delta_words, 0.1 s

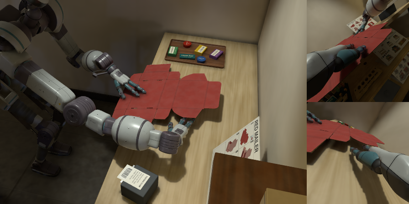R 141 1207 1037, 4 96 26, 54 -24 81, 59, tips 88 108 107, 47 181 115, 8 194 120. L -123 1241 1412, 35 90 -24, -71 42 56, 59, tips 89 -108 107, 47 -179 117, 8 -194 120. Base. Camera 1979, 1 67 74, 100 -2 0

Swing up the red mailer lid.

R right 13 up 3 away 21 tipaway 1 ccw 3 tipright 2 open 1t499500500i500500500m500499500 L left 5 up 1 away 2 tipnear 2 cw 2 tipleft 8 open 2t502502501i500499498m500502503 B500500500
